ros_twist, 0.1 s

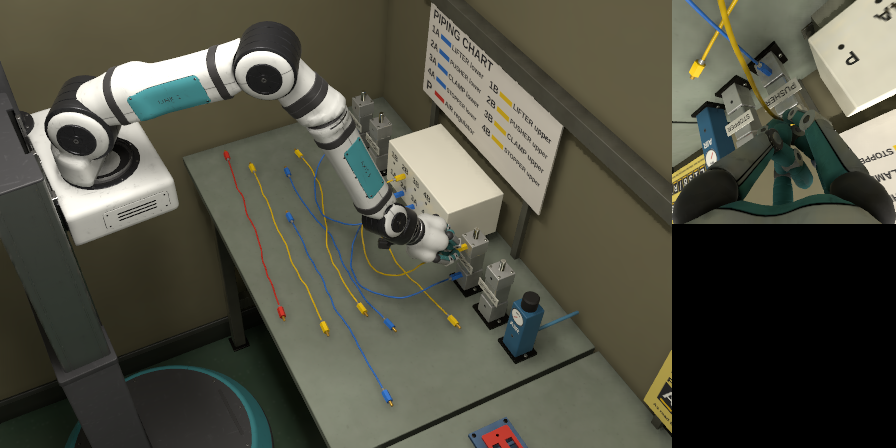R 679 -304 146, 69 -5 -72, 72 -5 69, 23, tips 0 32 90, 8 0 147, -3 -11 124, 8 -14 107, -8 0 147. Base. Camera -78 -1137 1398, 34 60 -73, 87 -49 0

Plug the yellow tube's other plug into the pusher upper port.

twist: {linear: {x: 0.000, y: 0.000, z: 0.000}, angular: {x: 0.00, y: 0.00, z: 0.00}}
gripper: {position: 0.030}
thumb: {thumb_x: 0.000, thumb_y: 0.000, thumb_z: 0.000}
index: {index_x: 0.020, index_y: -0.029, index_z: 0.008}
middle: {middle_x: 0.000, middle_y: 0.000, middle_z: 0.000}
ring: {ring_x: 0.000, ring_y: 0.000, ring_z: 0.000}
little: {little_x: -0.010, little_y: -0.020, little_z: 0.009}
cmd_vel: {linear: {x: 0.000, y: 0.000}, angular: {z: 0.00}}
